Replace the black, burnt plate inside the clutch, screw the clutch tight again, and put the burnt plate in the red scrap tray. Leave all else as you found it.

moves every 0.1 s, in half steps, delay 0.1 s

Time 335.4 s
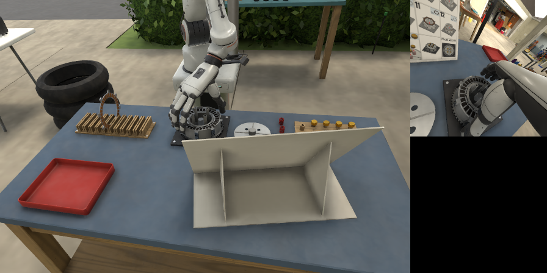C540 R490643450500599487422492438137t521473668i530660669m506661671r482662666l460659638e489516560

hold
hold
Rt500504503i500497503m500495503r500494503l500495503
Rt500505503i500496503r500494504l500495504
Rt500505503i500494503m500495503r500494503l500495503
Rt500504503i500494503m500496503r500496502l500496503
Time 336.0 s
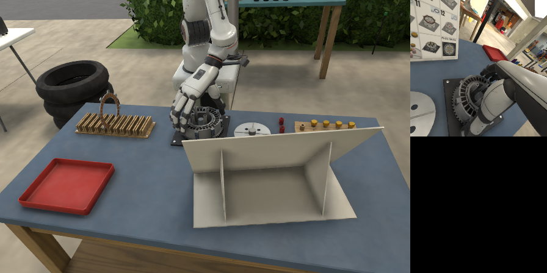C540 R490643450500599487422492438137t521476670i530658672m506657673r482658668l460654641e489516559

Rt500502501i500498501m500499500r500497502l500497502
Rr500497502l500497502
Rt500506500i500498500m500498499
Rt500512502i500495501m500496500
Rm500496501
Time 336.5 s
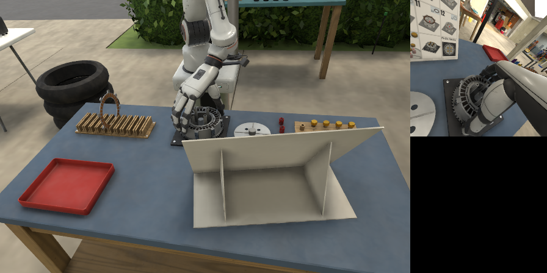C540 R490643450500599487422492438137t521481672i530652674m506655674r482652672l460649644e489516559

Rt500509502i500496501m500495501r500499501l500499501
Rt499507502m500494502
Rm500493502
hold
Rt499504501i500498501m500495501
R498498501t499502500i500499501m500496501
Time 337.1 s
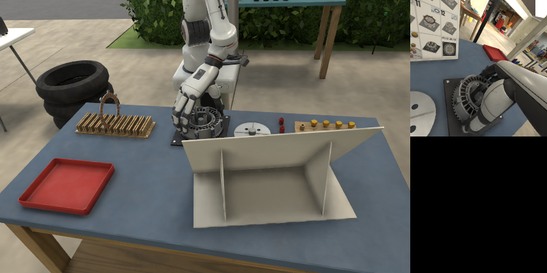C540 R490643450501599487422492438137t522484674i530651674m505656674r483651673l460648645e489516559

Rt499501500i500499501
R498496501t499500499i500499500
Ri499500500
R499496502t499502501i499499501m501495502r500498500l500499501
R499496502m501496501
R499494502t500503501
Rt500504501r500499500
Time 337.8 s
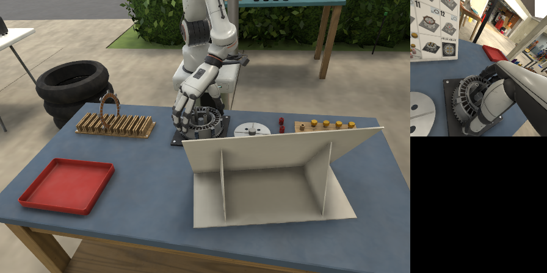C540 R490643450500599487422492438137t521481673i530652675m506655675r483649673l460646646e489516559

R499496502m500496501l500501500
R499496502i500499500
R498494501
Rt500501500
hold
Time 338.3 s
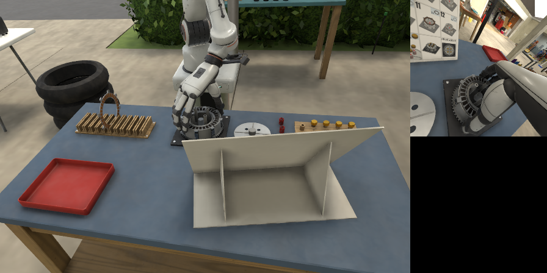C540 R490642450500599487422492438137t521483673i530651675m506656675r483648673l460646646e489516560

R500496500t499502500
R500494500
hold
R498496501
R498496501
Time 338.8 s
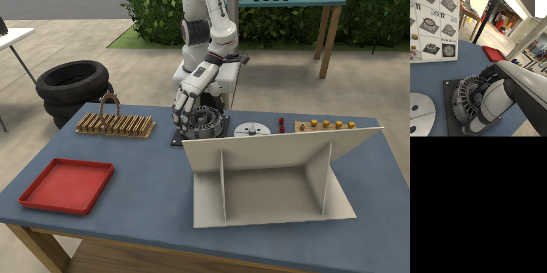C540 R490641450500599487422492438137t521482673i530651675m506655675r483648673l460646646e489516560

hold
R499494502
hold
R498492501
R498494501
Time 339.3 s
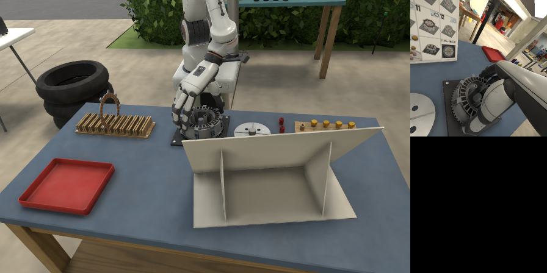C540 R490640450500599487422492438137t521482673i530651675m506655675r483648673l460646646e488516561

R498494499
R500492500
R499492502
R499492502
R499492502
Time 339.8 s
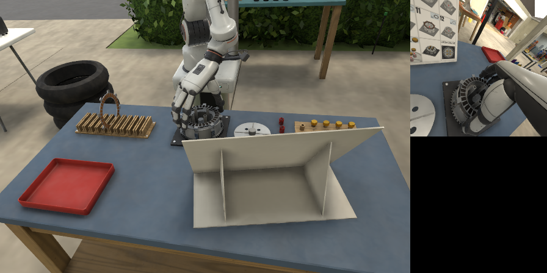C540 R490639450500599487422492438137t521482673i530651675m506655675r483648673l460646646e488516562

hold
hold
hold
R498490501
R498478501
R498466501
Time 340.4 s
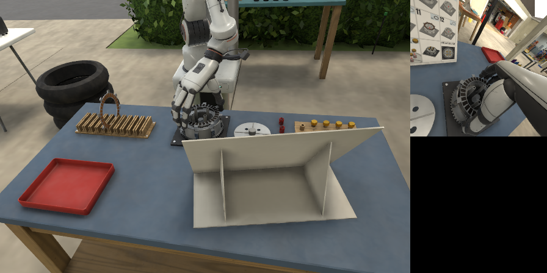C540 R490637450500599487422492438137t521482673i530651675m506655675r483648673l460646646e488516563

R498458501
R498450499
R495444494
R482448476
R465458456
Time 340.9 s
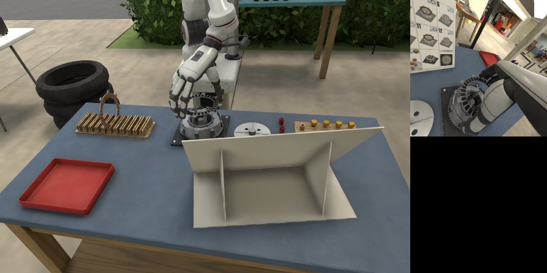C540 R490625450500599486422492438137t521482673i530651675m506655675r483648673l460646646e486515570

R454478440502498501500
R450494432504498501500
R450500432504498501500
R450500430503498503500t500502501m499497500
R448500430503498503500
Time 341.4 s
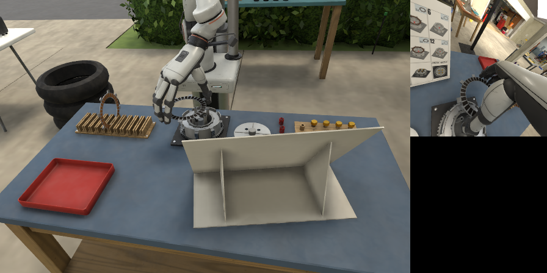C540 R478620435501600490423494436137t521482673i530651675m506655675r483648673l460646646e487516559

R450500430503498503500
R450500430501498502500
R448500430501496504500
R448500430503496505500
R452500433503498503500m501495501
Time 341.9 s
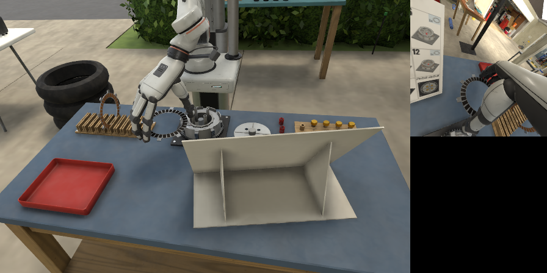C540 R464621416499600495425496434137t522483673i530651675m505656675r483648673l460646646e485521541

R451508435501498502500
R454522440501498502500
R469548459503496503500
R486570479
R495576494501498502500
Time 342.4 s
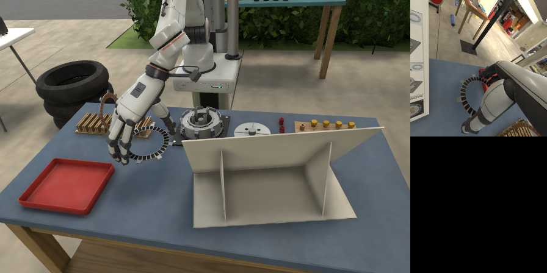C540 R452626400498600501427499432137t522483673i530651675m505656675r483648673l460646646e481530524

R500570500501498502500
R501562502
R501554502
R501542502
R499532502
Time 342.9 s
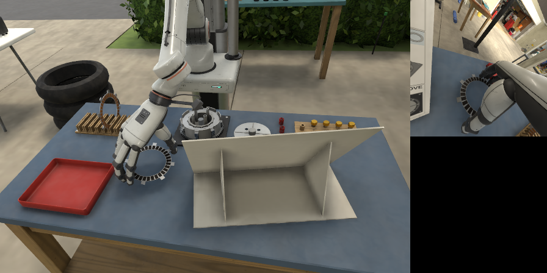C540 R451646399496600503428499431137t522483673i530651675m505656675r483648673l460646646e481536516

R499516502
hold
hold
hold
Rt498502500
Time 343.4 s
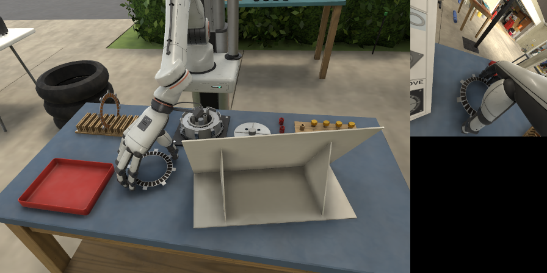C540 R451649399496600502428499431137t522483673i530651675m505656675r483648673l460646646e481536515

hold
hold
R501498504
hold
hold
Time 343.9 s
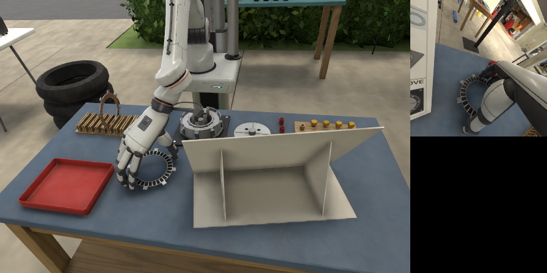C540 R451649399496600502428499431137t521483673i530651675m505656675r483648673l460646646e481536515

hold
hold
R499502502
R499506502
R498506501
R498504501
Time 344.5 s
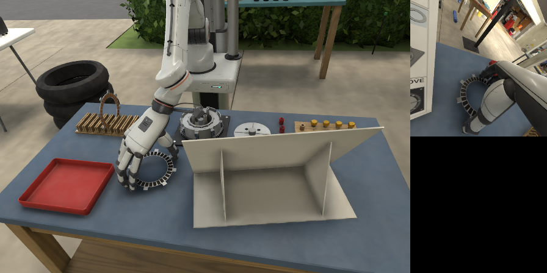C540 R451650399496600502428499431137t521483673i530651675m505656675r483648673l460646646e481536515

R499504502t500502501
R499506502
R499506502
R499504502
R499498502
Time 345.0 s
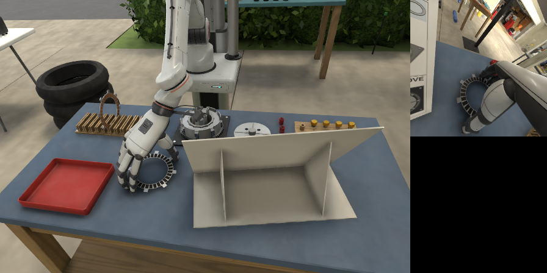C540 R451652399496600502428499431137t521482674i530651675m505656675r483648673l460646646e481537514

hold
hold
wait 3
Rt500502500m500496501
Rt500501500m500499500
Rt500499500m500501500
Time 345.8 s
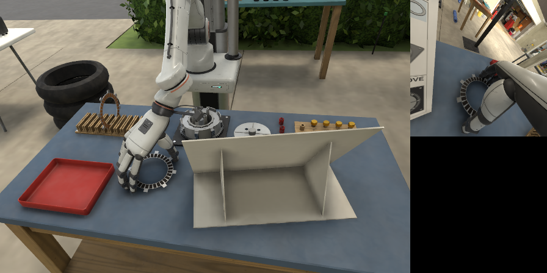C540 R451652399496600502428499431137t521483673i530651675m505656675r483648673l460646646e481537514

Rt500498499i500502499m500501499r500502500l500502499
Rt500498499m500502499r500503499l500503498
Rt500498498i500504498m500502498r500503499l500503498
Rt500494496i500506496m500505496r500507496l500507495
Rt499491495i500509495m500506496r500510493l500511493
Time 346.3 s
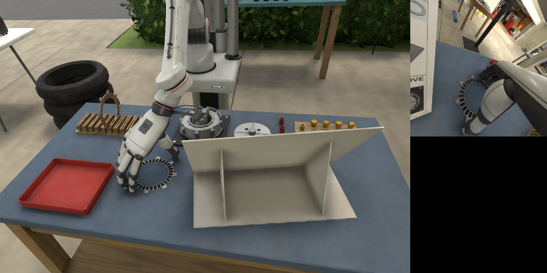C540 R451652399496600502428499431137t521479672i530654673m505659673r483652672l460649644e481537514

Rm500503497r500511493l500509494
Rt498496498i500504498
R499496502t500498499l500502499
R499482504t501499499
R499462502
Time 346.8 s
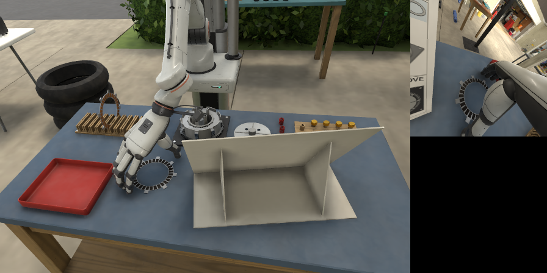C540 R451652399496600502428499431137t520470667i530662669m505663669r483664664l460660637e481537514

R499448502t501500500
R499444502
R499462502
hold
hold
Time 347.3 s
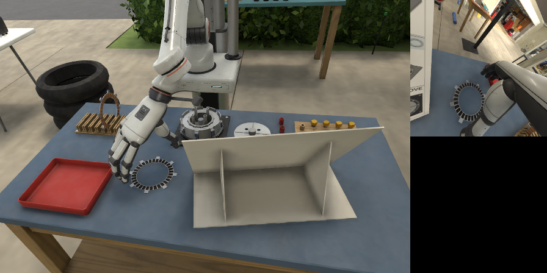C540 R451641399496600502428498431137t521470667i530662669m505663669r483664664l460659638e481534518

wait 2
Rm500499500
Rt500502502i498497502m500480502r500490503l500501499
Rt500507505i495492505m500437492r499447502l501476512
Rt502512508i493488507m502411458r501405469l506425507
Rt502513506i495489505m503430440r503414434l509403469
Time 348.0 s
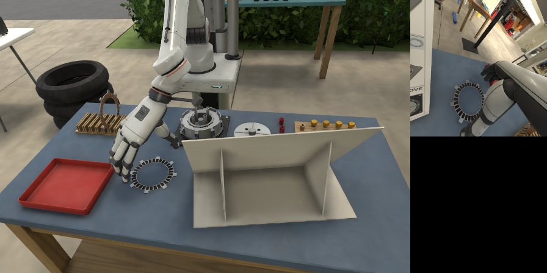C540 R451641399496600502428499431137t521473669i527659671m505632670r482642668l461652643e481534518

Rt500507503i497493503m503469451r499457435l507434436
Rm501493478r501491470l503478450
Rl500499476
Rt499500500r501500497l501500493
Rr501501495l501501496
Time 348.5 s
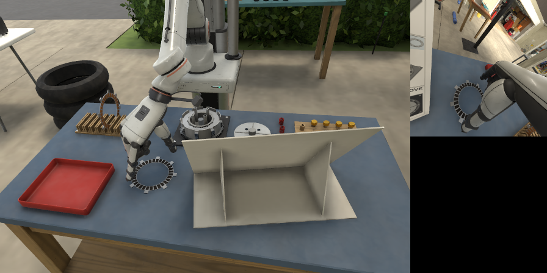C540 R451641399496600502428499431099t522484675i522647677m508562606r485557600l469555589e481534518

R499490504t500510501i500495501r501500495l501501498
R499472502t500515501i500490501
R499454502502498501500t500515501i500489501
R499444502507494504500t500513500i500491499
R500446506513490506500t500514500i500491499
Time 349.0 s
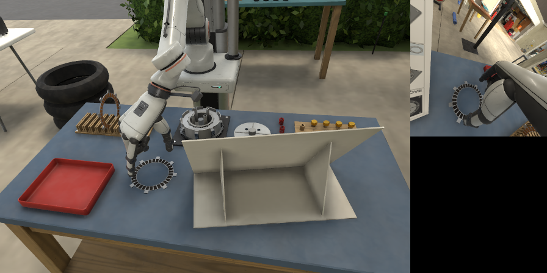C540 R451636399496600502428499430079t522499676i522635679m508562606r486557594l470556585e481532520

R498452512520484510500t500513500i500490499
R494462519524480511500t500512500i500488500
R490472526526478512500t500510497i500487499
R488480532528478513500t500509492i500487492
R488486534525478514500t500510485i500488485
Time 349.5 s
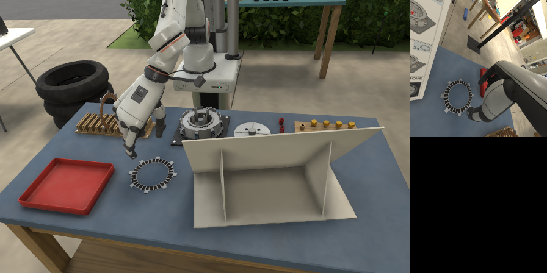C540 R450624404485597519440506420049t522519676i522617678m508562606r486557594l470556585e482532521

R487492536525478514500t500506489i502488482
R486494540527478515500t500504491i502490488
R488496540528478513500t502507492i501497494
R488496538528478513500t501505494i500498499
R488496538526478512500
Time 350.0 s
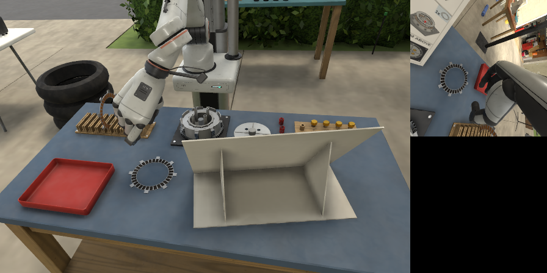C540 R445622415466586538457522412026t523533657i524598656m508562606r486557594l470556585e482531522

R488496540525478514500
R488496540525478514500t500501500
R490496541527478515500
R488496540528478513500t501501499
R488496540528480513500t501502499
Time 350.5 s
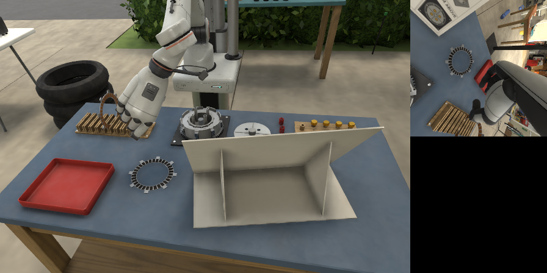C540 R442620425449572547471537412024t523535655i524598657m508562606r486557594l470556585e483530524

R488496540525480514500
R489498543525478514500t500501500
R487498542525478514500
R487498542528478513500
R487498542528480513500
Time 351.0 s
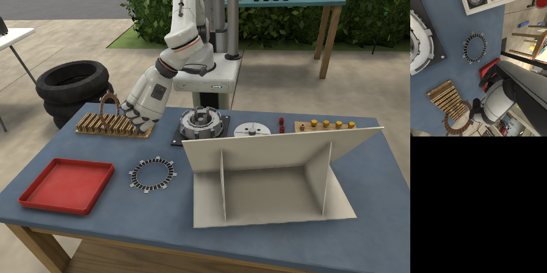C540 R438619436431553549483555418022t524536654i524597657m508562606r486557594l470556585e485528527

R487498542525480514500
R487496544525480514500
R488498546527478515500
R487498544525478514500
R487498544526480512500
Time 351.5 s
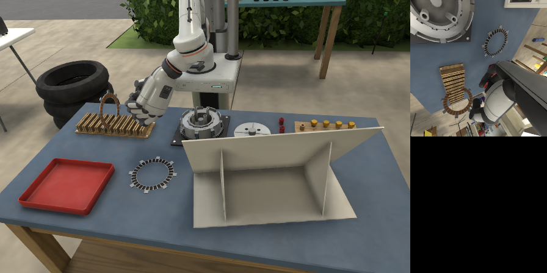C540 R434618447416531544491572431022t524536654i524597657m508562606r486557594l470556585e486525532

R486498546526480512500
R485498543525480514500
R480500544527478515500
R477504541525478514500
R471508539524480511500
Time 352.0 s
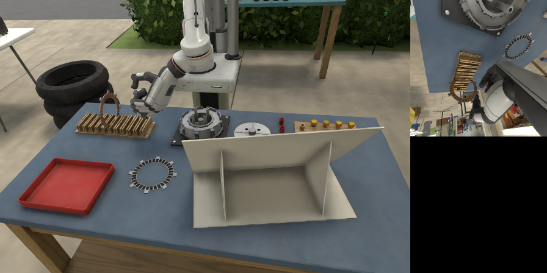C540 R429616458405512530494586449022t524536654i524597657m508562606r486557594l470556585e486522538

R465512531520486510500
R459516523514490509500
R460518515
R468514509
R484506504501500498500
